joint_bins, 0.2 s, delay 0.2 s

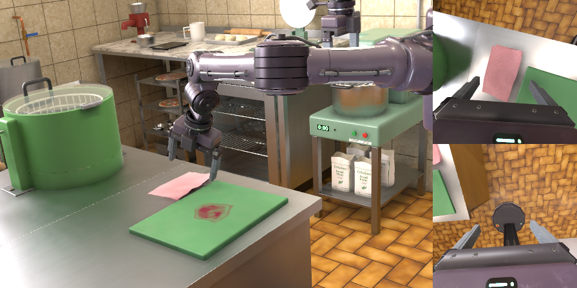R joints 162 4 -124 107 -37 61 -159, 375 31 1152, 0 0 -100, 0 -100 0, 110. L joints 107 64 -114 88 -60 3 38, 595 376 945, 37 -9 -92, -91 -23 -34, 110. Torso joints 710. Camera -353 1247 1443, 66 -67 -33, -73 -68 -9

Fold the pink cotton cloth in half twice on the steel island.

129 128 128 128 128 129 128 255 128 98 123 91 105 144 189 255 127
